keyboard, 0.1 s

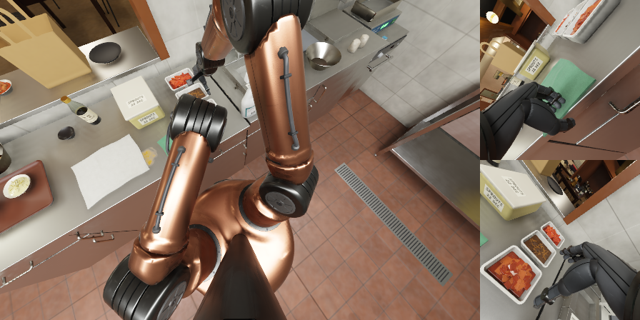R -156 512 537, 0 100 0, -56 0 83, 81, tips 13 -10 103, 18 89 104, 3 90 105, -11 90 102. L -247 726 281, -8 99 11, 63 13 -77, 31, tips 12 -18 104, 18 -62 105, 3 -61 105, -10 -61 102. Camera 737, 0 93 36, 100 0 0

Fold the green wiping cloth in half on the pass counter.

L> d1 f1 s2 i3 j3 x7 thumb 0 -5 -1 index 0 3 0 middle 0 1 -1 ring 0 2 0
